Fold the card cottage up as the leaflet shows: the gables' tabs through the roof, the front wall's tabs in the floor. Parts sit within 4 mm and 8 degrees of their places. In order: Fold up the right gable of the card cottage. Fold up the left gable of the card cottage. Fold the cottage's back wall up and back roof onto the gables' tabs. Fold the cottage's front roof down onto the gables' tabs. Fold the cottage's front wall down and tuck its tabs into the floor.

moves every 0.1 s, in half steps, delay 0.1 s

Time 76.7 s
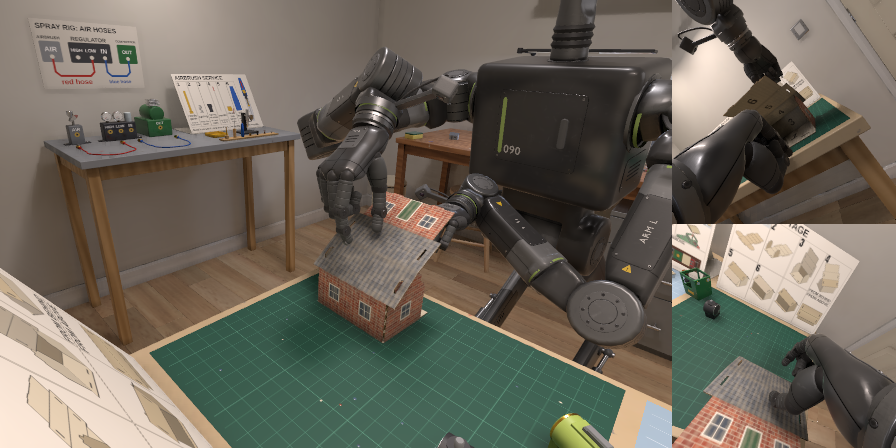C522 R508550376514598485429500430029t515517624i515576625m506544575r490540566l479539560e492533468 L533575403456574449548567556000t521456580i518453624m506456574r490459566l477461559e604583378

R517536514 L504496498500502500500
R509538508 L507484483498508503500e521504484
R506540501 L511472469497512505500e540506470
R504532498 L510470459494514506500e549506466
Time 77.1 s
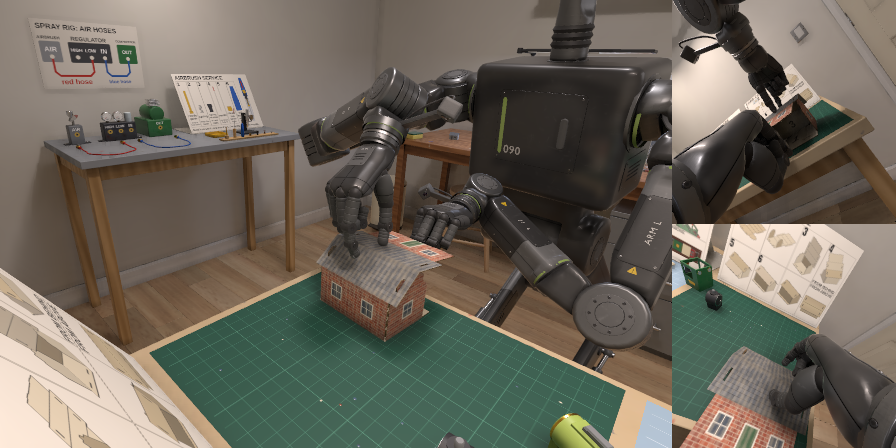C522 R511556379514598485428500431027t516518624i515576625m506544575r490540566l479539560e492537471 L533574402455573449549568554000t521456580i518453624m506456574r490459566l477461559e605583377

R502524497 L501472459493516508500e548504468
R501514498 L488480461494514506500e543504474
R500506500 L482486464497510505500e533502482
L487492479498506503500e519500490
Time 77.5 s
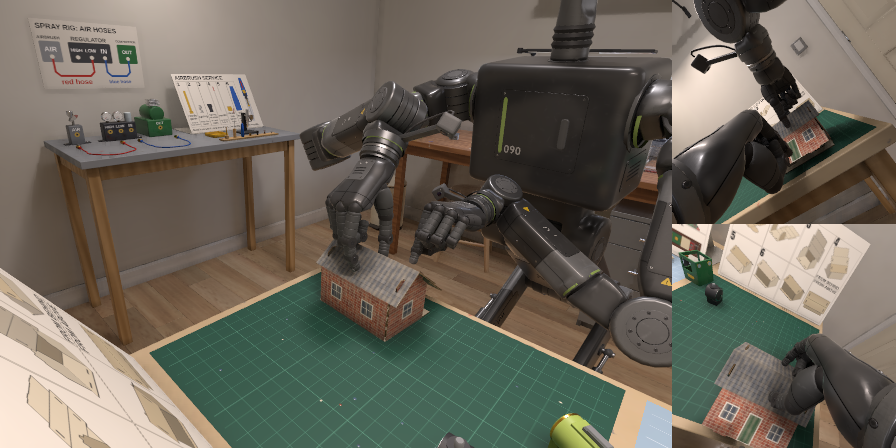C522 R511561378514598485428500431029t515516624i515576625m506544575r490540566l479539560e493540472 L532569394447570452552572547000t521456580i518453624m506456574r490459566l477461559e615584370

L495496493e509502496
L500498500499500502500
hold
hold
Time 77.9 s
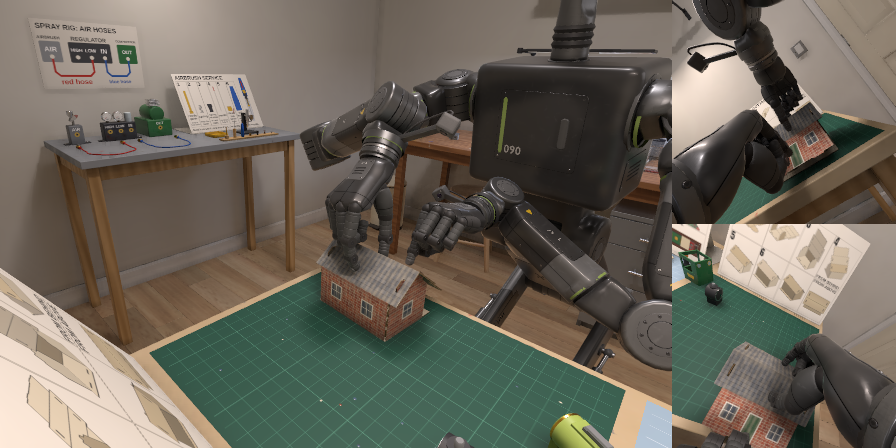C522 R511561379515598485428500431029t516516624i515576625m506544575r490540566l479539560e493540472 L530568391445568452552573545000t521456580i518453624m506456574r490459566l477461559e617584369

Rt499500501 L501508498500502500500
L500520496
L498524492
Rt498500500 L493520492
